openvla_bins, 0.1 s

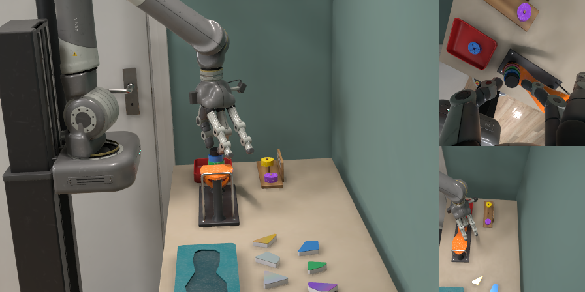R -11 -7 1934, 5 94 33, 50 26 -83, 38, tips 0 -31 176, 30 124 157, 0 30 178, -30 125 157. Camera 755, -4 -95 -32

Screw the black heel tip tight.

128 128 128 127 105 120 64 128 128 128 128 128 128 128 128 128 128 128 128
